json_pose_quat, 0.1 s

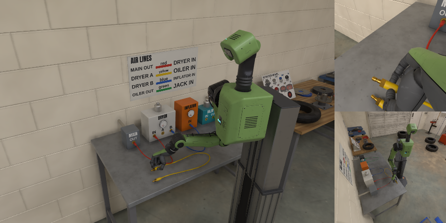R 400 -204 58, 29 43 -85, 61 -77 -19, 3, tips 16 34 106, 18 58 108, 7 45 63, -10 43 56. Base. Camera 565 877 986, -19 -87 -45, -98 21 0
{"arm": {"position": [0.400, -0.204, 0.058], "rotation": [0.169, -0.918, -0.291, -0.212], "gripper": 0.003, "thumb": [0.016, 0.034, 0.106], "index": [0.018, 0.058, 0.108], "middle": [0.007, 0.045, 0.063], "ring": [-0.010, 0.043, 0.056]}, "base": [0.000, 0.000, 0.000]}

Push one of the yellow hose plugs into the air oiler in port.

{"arm": {"position": [0.396, -0.205, 0.080], "rotation": [0.201, -0.939, -0.201, -0.191], "gripper": 0.000, "thumb": [0.017, 0.046, 0.099], "index": [0.021, 0.044, 0.099], "middle": [0.007, 0.044, 0.063]}}
